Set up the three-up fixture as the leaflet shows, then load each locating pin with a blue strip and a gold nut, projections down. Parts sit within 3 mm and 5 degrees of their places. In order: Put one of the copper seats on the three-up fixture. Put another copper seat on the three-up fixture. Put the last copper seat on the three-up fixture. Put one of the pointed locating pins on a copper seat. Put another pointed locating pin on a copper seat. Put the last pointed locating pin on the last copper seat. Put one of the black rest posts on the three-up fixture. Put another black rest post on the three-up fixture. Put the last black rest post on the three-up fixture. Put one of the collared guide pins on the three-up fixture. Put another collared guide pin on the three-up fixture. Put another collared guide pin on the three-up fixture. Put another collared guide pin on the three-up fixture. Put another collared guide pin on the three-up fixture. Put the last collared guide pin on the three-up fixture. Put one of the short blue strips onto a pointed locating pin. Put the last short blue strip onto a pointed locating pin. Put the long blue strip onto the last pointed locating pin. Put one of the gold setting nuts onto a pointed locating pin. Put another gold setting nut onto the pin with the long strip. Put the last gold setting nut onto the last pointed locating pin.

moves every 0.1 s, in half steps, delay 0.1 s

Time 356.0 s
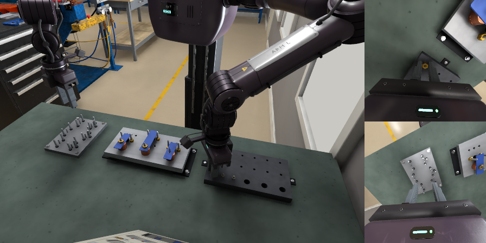C538 R402604409500600500584500446038e382504474 L521634361500600500475500597016e582522368

L499488503
L500488504
L502488504
L501488502
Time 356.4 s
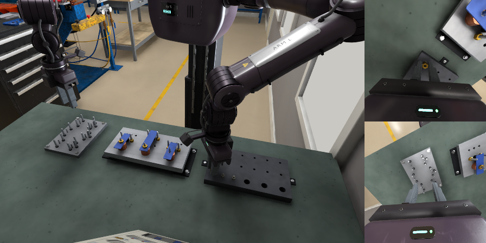C538 R402604410500600500584500446038e382504474 L521631361500600500475500597016e583521368

L501486502
L501482502
L501476502
Re502500495 L500470500e500484500
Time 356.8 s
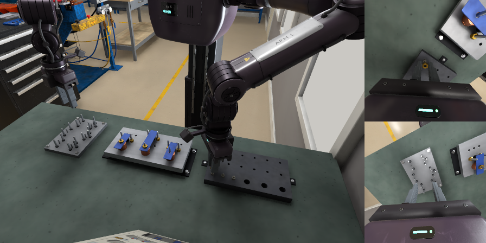C538 R402604409500600500584500446038e382504474 L521628361500600500474500597016e584520368

L501462502
L499456503
L496458504
L487460506
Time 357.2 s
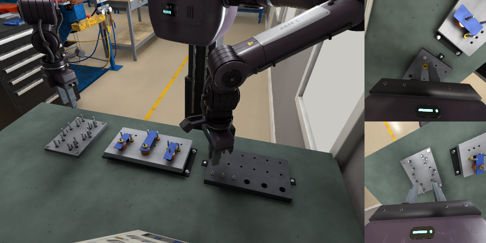C538 R402604410500600500584500446038e382504474 L521619361500600500474500597016e586516369

L478468509
L469476513
L459486521
L451494522e449492479
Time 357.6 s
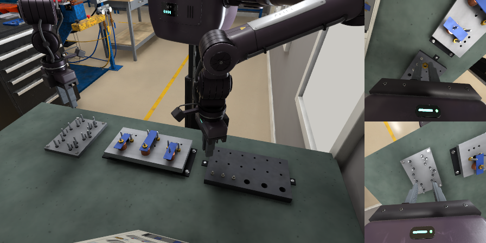C538 R402604409500600500584500446038e382504474 L515613363500600500474500597016e583514368

L445500523
L442502522
L442500522
L446496522
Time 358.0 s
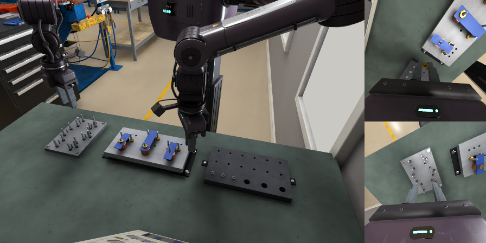C538 R402604410500600500584500446038e382504474 L503613368501600500475500597016e571514364

L454496521
L460498518e454498494
L467502514
L472506512
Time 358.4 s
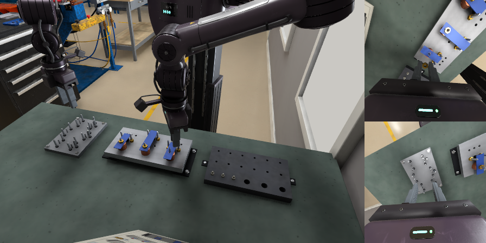C538 R402604410500600500584500446038e382504474 L492613372500600500475500597016e560514362

L482512509
L491518504
L497516504
L502510504
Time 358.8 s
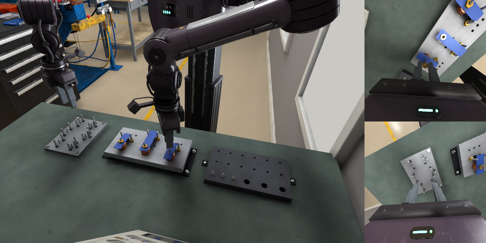C538 R402604410500600500584500446038e382504475 L488616374500600500475500597016e554516361

hold
L503500501
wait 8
L504500503
L504502503
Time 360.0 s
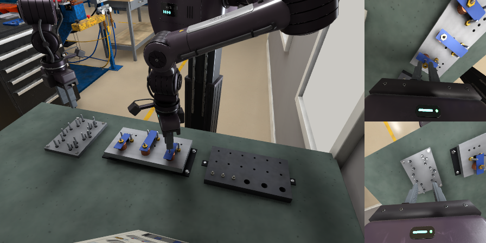C538 R402604410500600500584500446038e382504475 L488617374500600500475500597016e554517361

L504504503
L503504501
L503504501
L501506502
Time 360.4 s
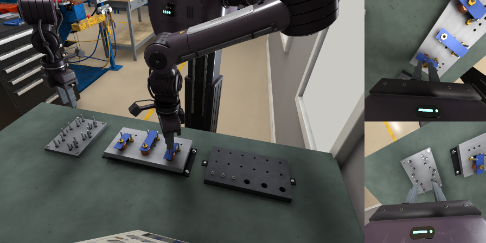C538 R402604410500600500584500446038e382504475 L488618374500600500474500597016e554517361

L501506502
L503504501
L502504499
L502506499
